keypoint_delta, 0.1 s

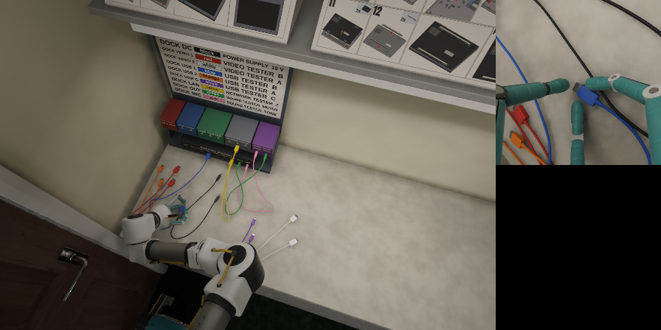R -257 1082 379, 25 82 52, -36 58 -74, 24, tips 0 -19 200, 16 7 199, -16 8 199. Base. Camera 1097, 1 88 47, 100 -1 0

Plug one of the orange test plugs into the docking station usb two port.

R500501499500498503497503496t500500500i500506501m500503501 B500500500
